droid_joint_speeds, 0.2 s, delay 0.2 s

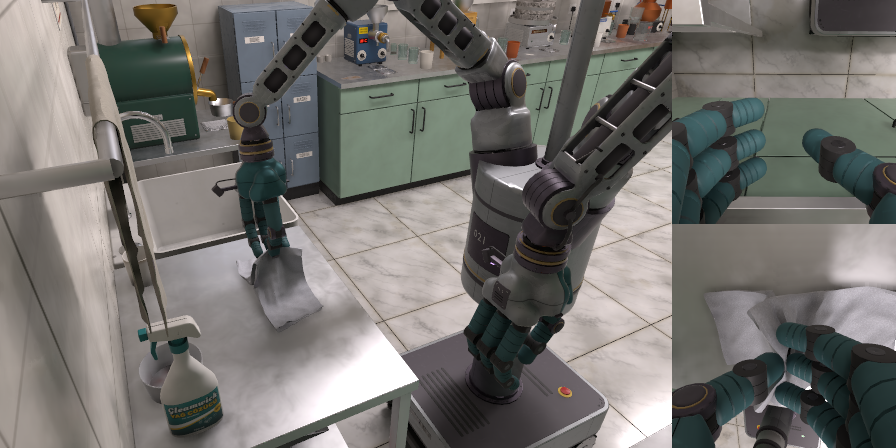R joints -18 49 -31 89 21 48 71, 747 -162 997, -1 21 -98, 2 -98 -21, 0, tips 0 -15 232, 37 5 232, 0 14 236, -37 2 232. L joints 47 19 26 131 -51 35 21, 449 404 991, 0 0 -100, -100 0 0, 39, tips 0 35 232, 37 -33 235, 0 -33 235, -37 -32 234. Torso joints 177. Camera 1034 856 1695, -36 -78 -52, -91 42 0

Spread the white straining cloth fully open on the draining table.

[0.46, -0.09, 0.31, -0.08, 0.32, 0.29, -0.39, 1.00, 0.000, 0.000, 0.000, 0.000, 0.000, 0.000, 0.000, 0.000, 0.000, 0.000, 0.000, 0.000, 0.00, 0.00, 0.00, 0.00, 0.00, 0.00, 0.00, 0.80, 0.000, 0.000, 0.000, 0.000, 0.000, 0.000, 0.000, 0.000, 0.000, 0.000, 0.000, 0.000, 0.000]
